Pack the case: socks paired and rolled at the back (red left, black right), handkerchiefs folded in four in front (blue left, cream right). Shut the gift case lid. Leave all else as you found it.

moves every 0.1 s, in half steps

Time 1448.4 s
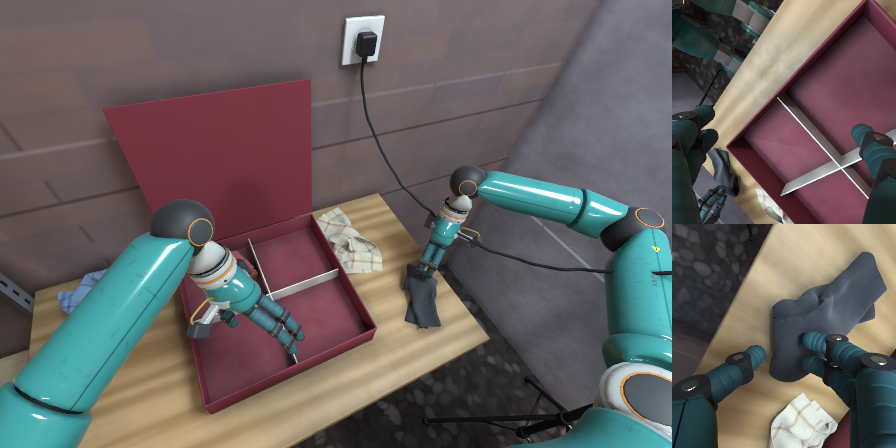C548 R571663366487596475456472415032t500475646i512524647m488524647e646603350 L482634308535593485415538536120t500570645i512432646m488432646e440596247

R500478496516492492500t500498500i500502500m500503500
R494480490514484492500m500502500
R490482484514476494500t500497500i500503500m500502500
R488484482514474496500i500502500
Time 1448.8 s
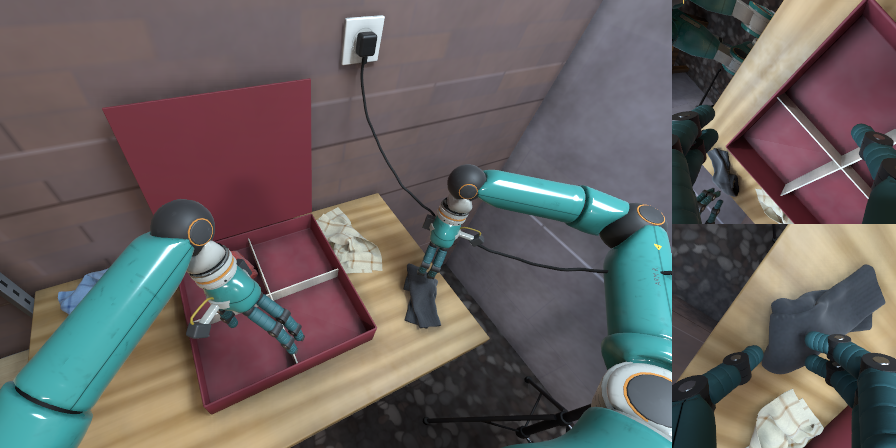C548 R570659364494599485467484407037t500472646i512527647m488526647e645601350 L482634308535593485415538536120t500570645i512432646m488432646e440596247

R488486480514472496500t500497500i500502500m500502500
R488486480514472496500m500502500
R490486482512474496500i500501500
R492490490508484496500
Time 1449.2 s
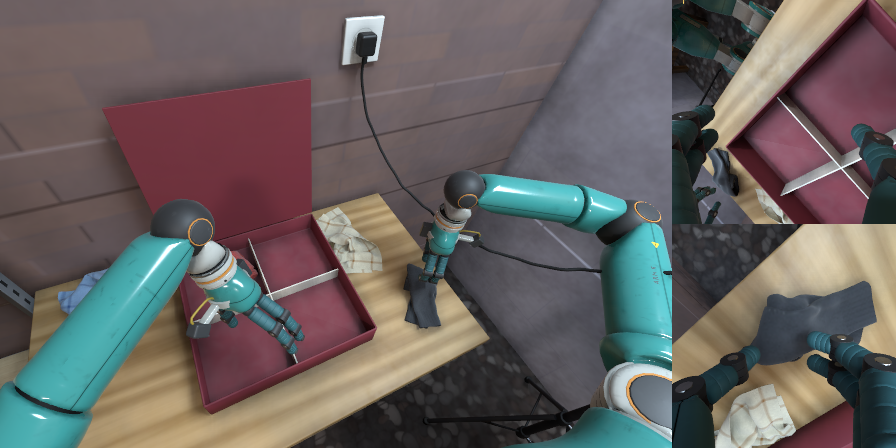C548 R568656360498600493484493402041t500470646i512528647m488528647e642600351 L482634308535593485415538536120t500570645i512432646m488432646e440596247

hold
hold
hold
R500506492506500500500t500501500
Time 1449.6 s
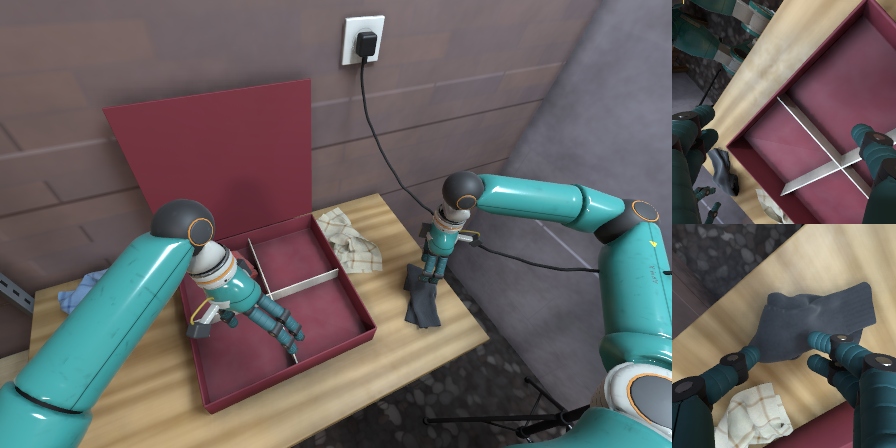C548 R567656360500600495486495401041t500470646i512528647m488528647e641600351 L482634308535593485415538536120t500570645i512432646m488432646e440596247

R498510484512498498500t500502500i500499500m500499500
R498512482514498498500
R496514484516498498500
R496514484516500498500i500499500m500499500
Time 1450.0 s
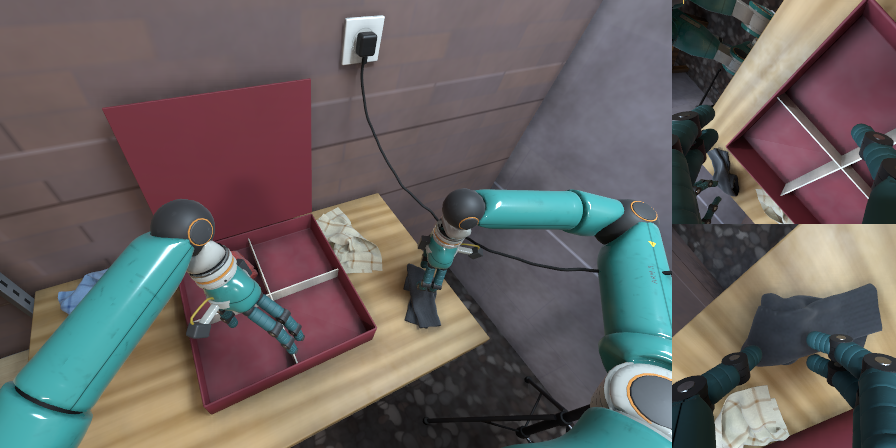C548 R567658356501600507488507401039t500472646i512527647m488528647e641600351 L482634308535593485415538536120t500570645i512432646m488432646e440596247

R494514482514500498500
R498520488512498498500e492500502
R500526492510498498500
R500526494510500500500
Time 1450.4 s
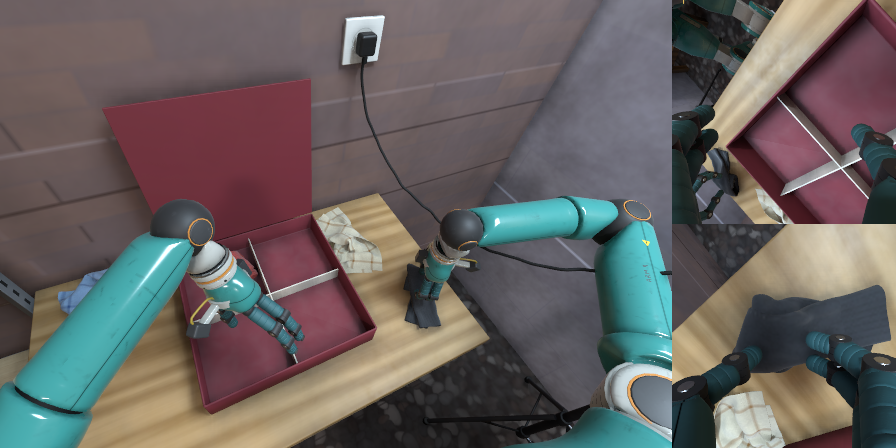C548 R566663354502599516488516402038t500472646i512527647m488527647e640601352 L482634308535593485415538536120t500570645i512432646m488432646e440596247

R500526494508500500500
R502528494508500498500
R502526494508500498500
R500514496
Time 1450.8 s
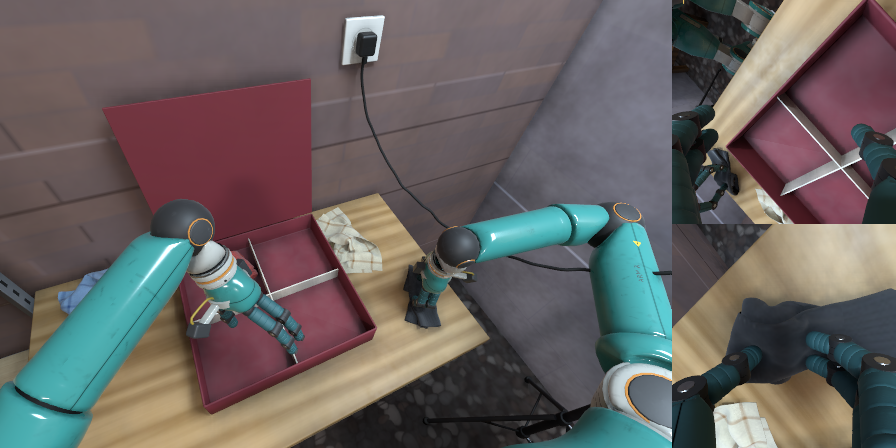C548 R567668353503598522489522403038t500472646i512527647m488527647e639604353 L482634308535593485415538536120t500570645i512432646m488432646e440596247

hold
R500502500
Rt500500499
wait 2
R500502496504500500500t500501500i500499500m500499500
R500502490508500500500t500506499i500496499m500496499
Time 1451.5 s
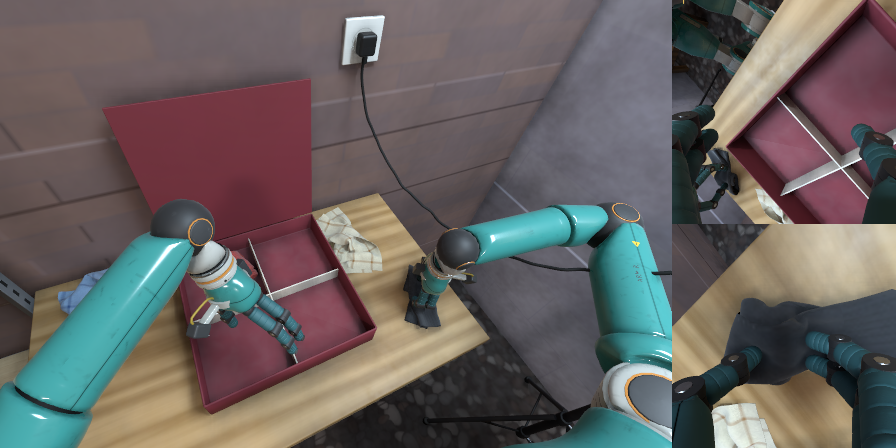C548 R567669353503597523488523403038t500472645i512526647m488527647e638604353 L482634308535593485415538536120t500570645i512432646m488432646e440596247

R498502488508500498500t500510498i500493498m500493498
R498502490506500498500t500511497i500492498m500492498
R498502492504500500500t500509498i500493499m500493499
R498502494504500500500i500494499m500494499
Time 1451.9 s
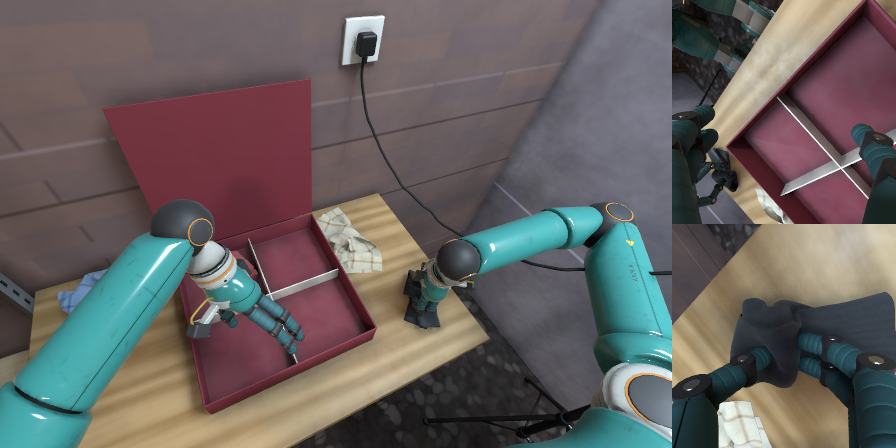C548 R566669351503596527489528405019t500482643i512519645m488519645e637605353 L482634308535593485415538536120t500570645i512432646m488432646e440596247

Rt500505499i500495499m500495499
Rt500505500i500496500m500496500
R500500500i500496500m500496500
Rt500504499i500496500m500496500
Rt500505498i500495499m500495499
Ri500495499
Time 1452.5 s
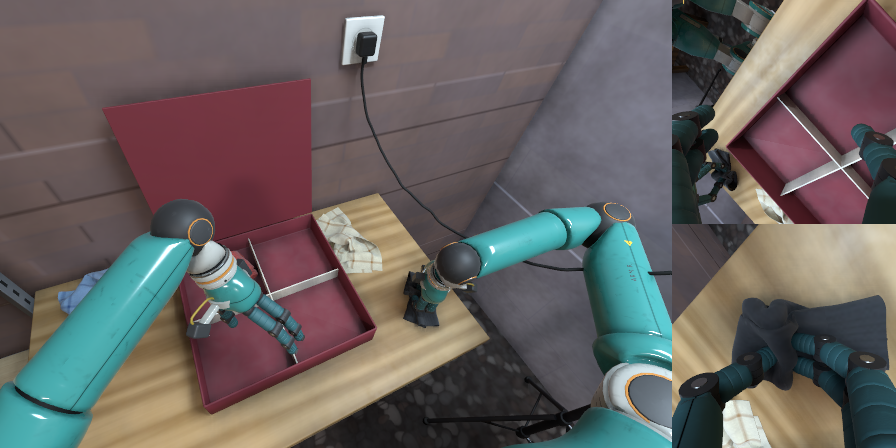C548 R566669350503596528489529405009t500487643i512513645m488513645e636605354 L482634308535593485415538536120t500570645i512432646m488432646e440596247

Rt500505499m500496499
Ri500496499
Rt500505499i500496499m500496499
Rt500506498i500495499
R500496500498500500500m500496499
R498488500494500500500t500506498m500495499
R498482502490500502500
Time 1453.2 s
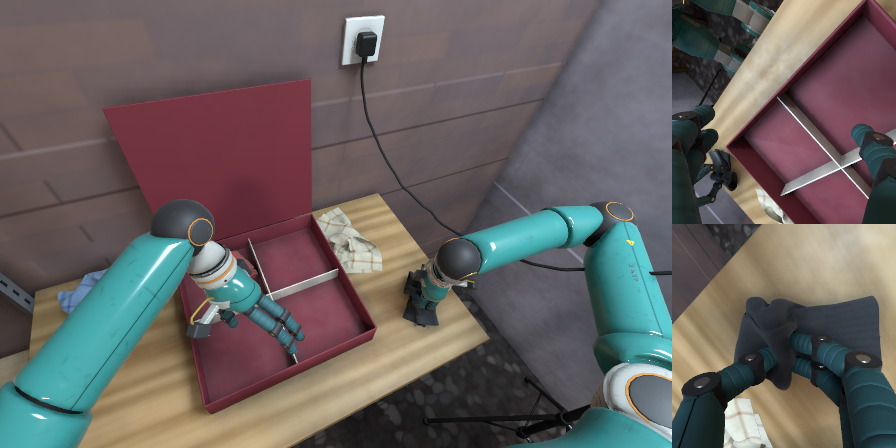C548 R566667350503597526489526404007t500488643i512512645m488511645e636605354 L482634308535593485415538536120t500570645i512432646m488432646e440596247

R498480502488500502500t500506498i500495498
R498476500488502502500t500507498
R496474496490504502500
R498474494490506502500i500494498m500495498
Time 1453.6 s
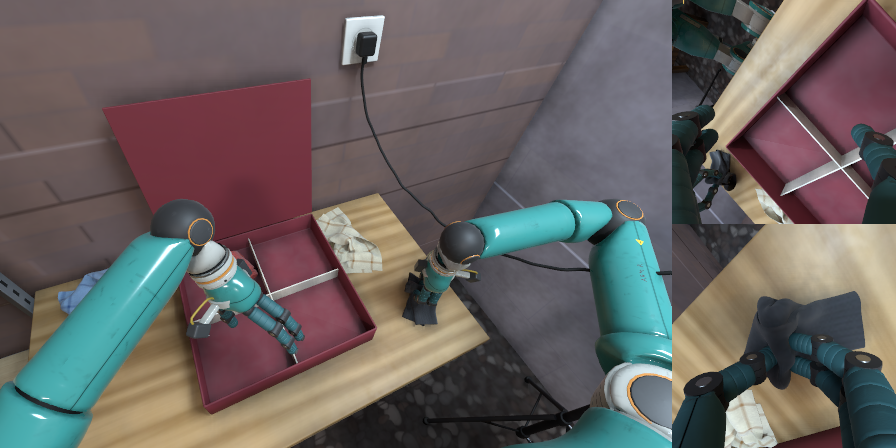C548 R566663350502598518487518403006t500488644i512512645m488511645e638602353 L482634308535593485415538536120t500570645i512432646m488432646e440596247

R498474494488506502500t500507497
R498474494488506502500m500494498
R498474494488506502500
R498474494488506502500
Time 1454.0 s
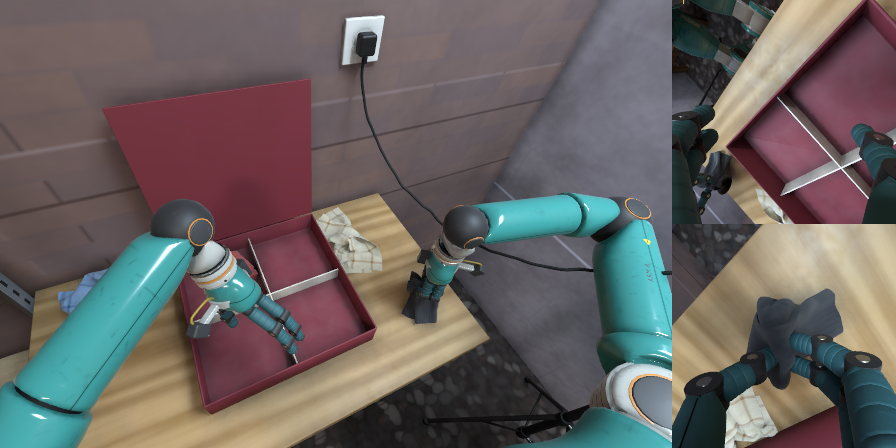C548 R565656348501600508482508402006t500489644i512512645m488511645e638600352 L482634308535593485415538536120t500570645i512432646m488432646e440596247

R500476494488506502500
R500482494492504500500
R498490498
hold
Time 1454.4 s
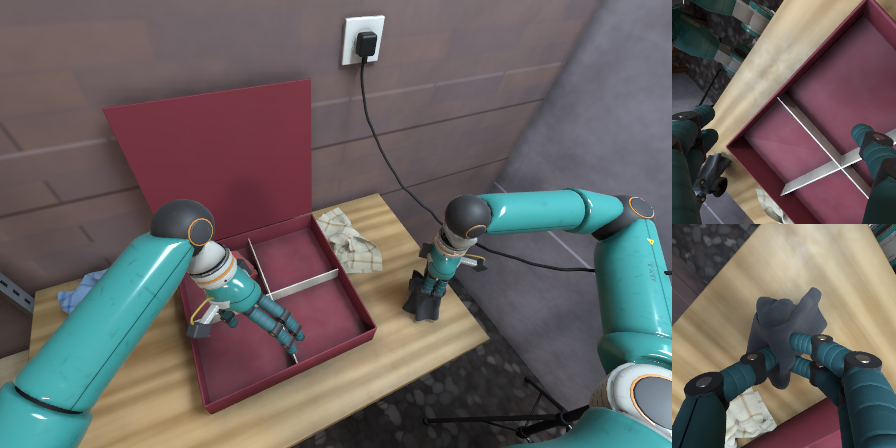C548 R565653347501600503479504402006t500489644i512512645m488511645e639599352 L482634308535593485415538536120t500570645i512432646m488432646e440596247

hold
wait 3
R492486496498512502500
R482472492496524504500e486484502
R478466492494530504500
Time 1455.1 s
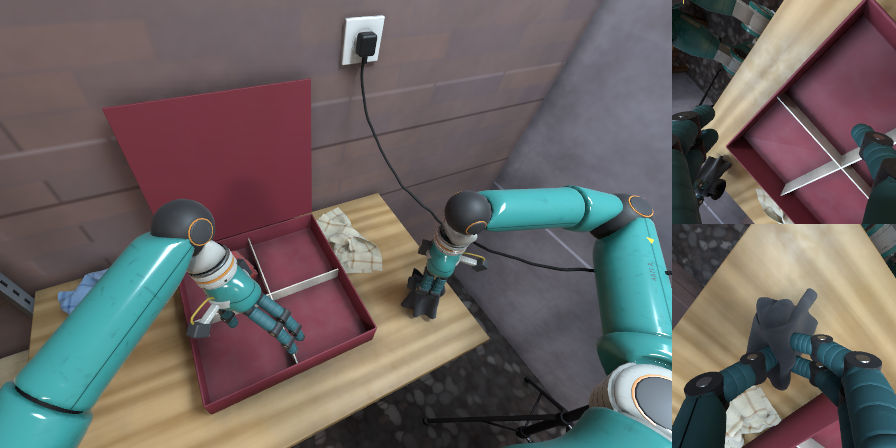C548 R564651346500600502473502404006t500489644i512512645m488511645e637597352 L482634308535593485415538536120t500570645i512432646m488432646e440596247

R478466494494530502500
R476466493494530502500
R476466493496530502500i500494498
R476464491496528502500
